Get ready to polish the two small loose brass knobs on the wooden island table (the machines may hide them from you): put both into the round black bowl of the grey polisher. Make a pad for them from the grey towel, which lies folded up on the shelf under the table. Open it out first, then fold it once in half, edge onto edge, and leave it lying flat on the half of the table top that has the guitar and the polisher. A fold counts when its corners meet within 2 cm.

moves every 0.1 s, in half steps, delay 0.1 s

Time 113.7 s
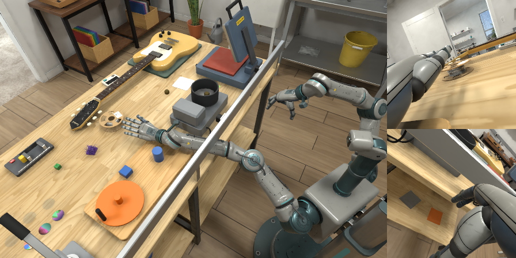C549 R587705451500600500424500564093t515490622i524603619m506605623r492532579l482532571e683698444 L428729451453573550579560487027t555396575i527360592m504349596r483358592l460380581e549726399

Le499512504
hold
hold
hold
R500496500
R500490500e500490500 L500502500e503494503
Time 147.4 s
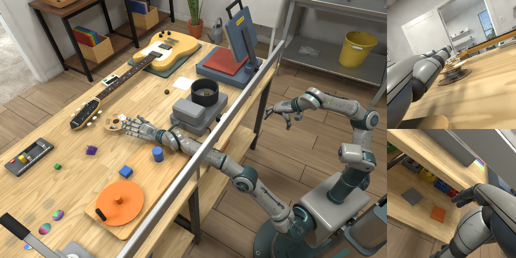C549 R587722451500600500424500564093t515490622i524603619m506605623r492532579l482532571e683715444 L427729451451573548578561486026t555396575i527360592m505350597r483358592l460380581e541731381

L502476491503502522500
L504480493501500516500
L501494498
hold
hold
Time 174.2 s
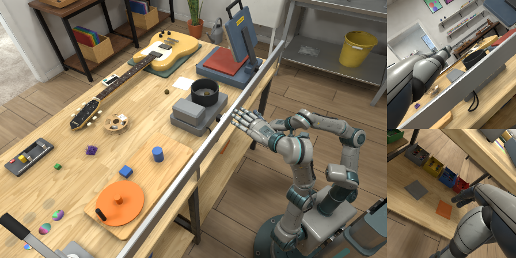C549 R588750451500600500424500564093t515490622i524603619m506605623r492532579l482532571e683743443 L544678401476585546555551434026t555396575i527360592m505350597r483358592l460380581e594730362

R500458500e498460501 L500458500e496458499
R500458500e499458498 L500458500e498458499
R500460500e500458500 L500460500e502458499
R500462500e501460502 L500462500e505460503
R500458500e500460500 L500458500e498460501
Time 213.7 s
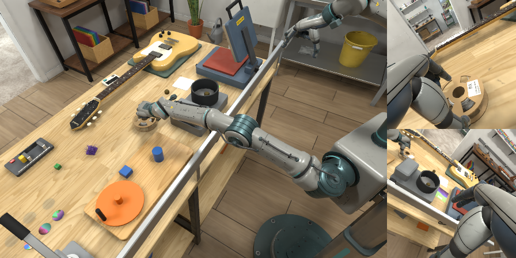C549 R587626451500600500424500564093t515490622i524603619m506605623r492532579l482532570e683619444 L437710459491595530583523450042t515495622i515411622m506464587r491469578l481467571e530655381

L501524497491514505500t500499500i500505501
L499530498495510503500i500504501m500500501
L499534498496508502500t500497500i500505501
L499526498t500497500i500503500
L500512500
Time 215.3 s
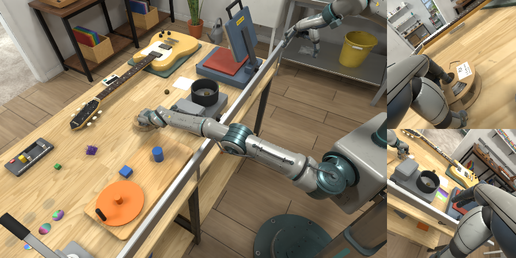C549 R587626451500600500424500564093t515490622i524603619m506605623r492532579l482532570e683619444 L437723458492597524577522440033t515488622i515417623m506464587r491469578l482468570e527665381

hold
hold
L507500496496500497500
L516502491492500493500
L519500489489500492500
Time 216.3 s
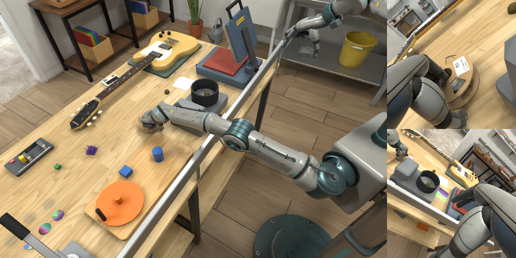C549 R587626451500600500424500564093t515490622i524603619m506605623r492532579l482532570e683619444 L443724455501599511578506438033t515488622i515417623m506464587r491469578l482468570e529662383

hold
L500500500
Lt500496500i500506500
hold
Li500505500
Lt500498500i500505500
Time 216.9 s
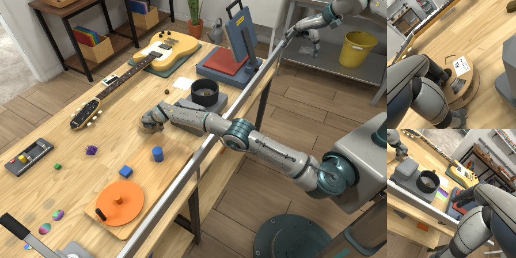C549 R587626451500600500424500564093t515490622i524603619m506605623r492532579l482532570e683619444 L443724455501600510578505438028t515486622i515421623m506464587r491469578l482468570e529662383

Li500505500
Lt500498500i500505500
Lt500498500i500505500
Lt500497500i500505500
Lt500501500i500501500
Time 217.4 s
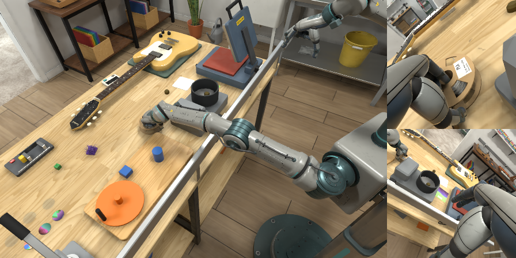C549 R587626451500600500424500564093t515490622i524603619m506605623r492532579l482532570e683619444 L443724455501599510578505438022t515483622i515427623m506464587r491469578l482468570e529662383

Lt500496499i500505500m500500499l501500500
Lt501490498i501509499m500502496r500501496l501501497
Lt501487497i501512498l502501496
Lm500502496r500501496
Lt501484497i502513498m500502496r500501496l502500496
Lm500502496r500501496l501501496
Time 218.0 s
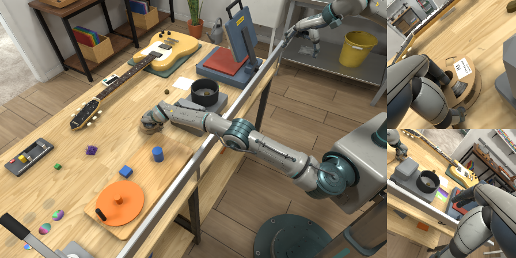C549 R587626451500600500424500564093t515490622i524603619m506605623r492532579l482532570e683619444 L443724455501600510578505438019t515482622i515430623m506465583r491470575l483469566e529662383

Lm500501496r500501496l501501496
Lt501486497m500501496r500501496l501501496
L500498500m500501496r500501496l501500496
L500494500m500501496r500501496
L500488500m500501496r500501496
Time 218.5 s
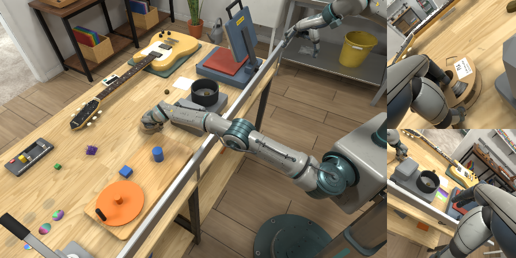C549 R587626451500600500424500564093t515490622i524603619m506605623r492532579l482532570e683619444 L443723455501600510578505438018t515482622i516430623m507468577r492471569l484470559e529662383

L499478503m500501496r500500496l500499498
L499470503
L498468501i501513498m500500497r500500497
L496468502
L498478501
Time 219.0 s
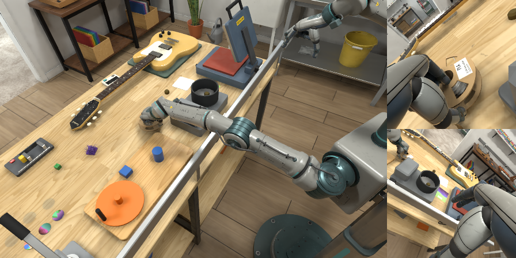C549 R587626451500600500424500564093t515490622i524603619m506605623r492532579l482532570e683619444 L443717455501600510578505438018t515482622i516430623m507469572r492472565l483469556e529660383

hold
hold
hold
R500496500 L498496501
R500484500e500484500 L500484500e499488498
R500470500e500468500 L500470500e499466498
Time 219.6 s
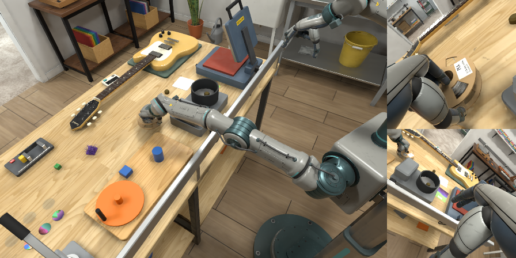C549 R587626451500600500424500564093t515490622i524603619m506605623r492532579l482532570e683619444 L442714455501600510578505438018t515482622i515430623m507468571r492472565l483469556e529660383

R502456499e500456500 L500454500e500456500
R502446499e498454496 L502446499e500454500
R500448500e497456495 L500448500e500456500
R500458500e499458498 L499458498e500460500
R500464500e500460500 L500464500e500460500
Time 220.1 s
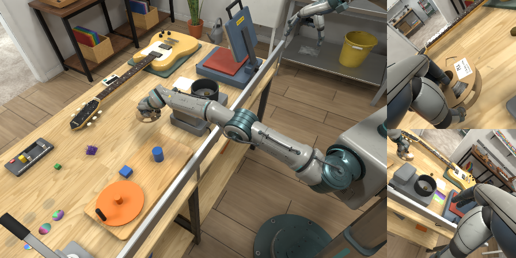C549 R588614451500600500424500564093t515490622i524603619m506605623r492532579l482532570e683608443 L442702455501599510578505438018t515482622i515430623m507468571r492472565l483469556e529649383

R500462500e500460500 L500460500e500460500
R500462500e501462502 L500462500e500462500
R500462500e501462502 L500462500e500462500
R500470500e503464505 L500468500e500462500
R500484500e504474507 L500482500e500472500
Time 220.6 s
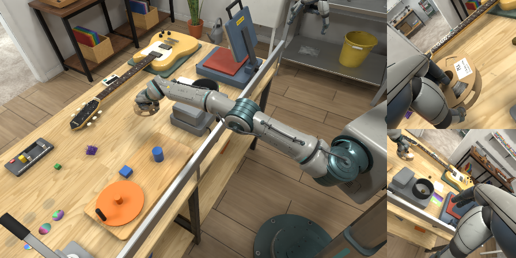C549 R588603451500600500424500564093t515490622i524603619m506605623r492532579l482532570e683597443 L442692455501600510578505438018t515482622i515430623m507468571r492472565l483469556e529639383

hold
hold
hold
hold
L501496497500502500500
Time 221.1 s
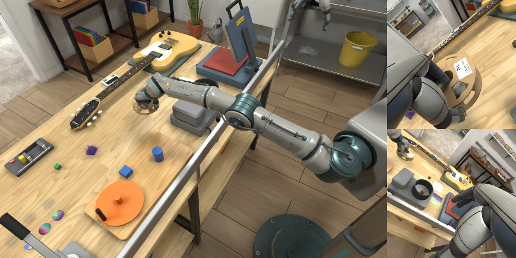C549 R587601451500600500424500564093t515490622i524603619m506605623r492532579l482532570e684594444 L442690455501600510578505438018t515482622i515430623m507468571r492472565l483469556e529635383

L511488487500514500500
L522480479500528500500
L527476474502534499500
L529478475502536499500
L531480478500536500500
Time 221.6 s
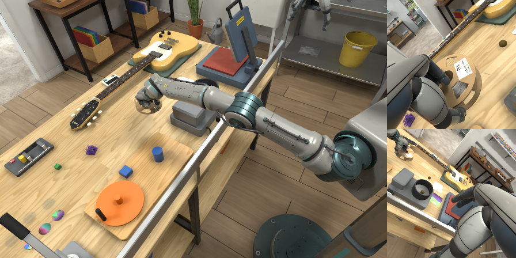C549 R588601451500600500423500564093t515490622i524603619m506605623r492532579l482532570e684594444 L446687451503600510566505425018t515482622i515430623m507468571r492472565l483469556e528628376

L533484484500536500500
L533490489500536500500
L535494492499536498500
L536498494501536497500
L537498496502536499500
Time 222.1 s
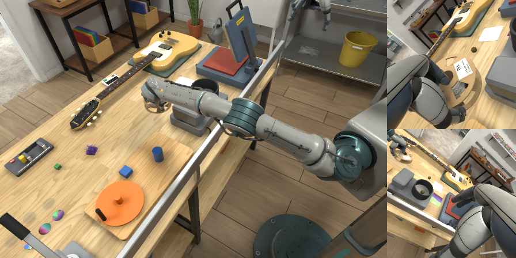C549 R588601451500600500424500564093t515490622i524603619m506605623r492532579l482532570e684594444 L455683447505600508538505407018t515482622i515430623m507468571r492472565l483469556e525624367

L538500495500536500500
L537498496499534498500
L536500499501534497500
L537502500499536498500
L535502501500534500500
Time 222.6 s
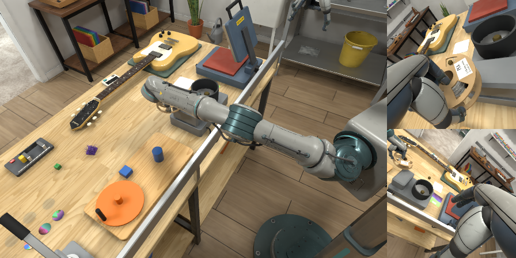C549 R588601451500600500424500564093t515490622i524603619m506605623r492532579l482532570e684594444 L466683446508600506502505400018t515482622i515430623m507468571r492472565l483469556e523626364

L536504503500534500500
L534504504499536498500
L533506507501536497500
L532508508502534499500
L532508508500534500500
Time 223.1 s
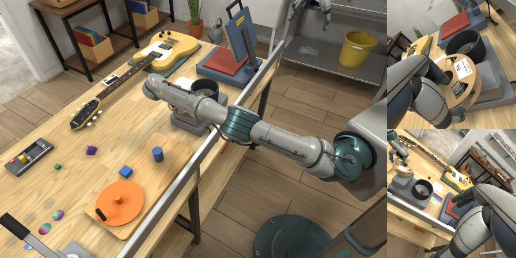C549 R588601451500600500424500564093t515490622i524603619m506605623r492532579l482532570e683594444 L475684447509600503472505404018t515482622i515430623m507468571r492472565l483469556e523630367

L524510507499526498500
L516516505499516498500
L508522502500508500500
L503522501
L500514500
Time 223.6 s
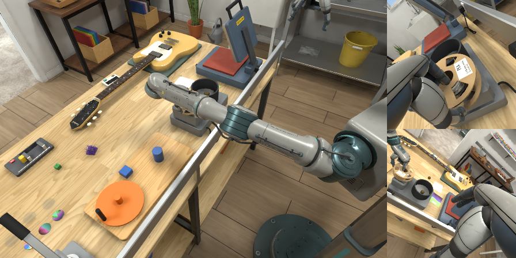C549 R588601451500600500424500564093t515490622i524603619m506605623r492532579l482532570e683594444 L480688448510600501452505412018t515482622i515430623m507468571r492472565l483469556e524634372

hold
hold
L498500496
L495502491
L496506493
L499506498
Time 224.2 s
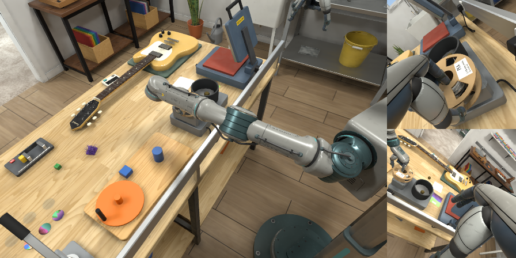C549 R588601451500600500424500564093t515490622i524603619m506605623r492532579l482532570e683594444 L480690447510600501452505412018t515482622i515430623m507468571r492472565l483469556e523635371

L500508500
L500506500
L500504500
hold
hold
hold
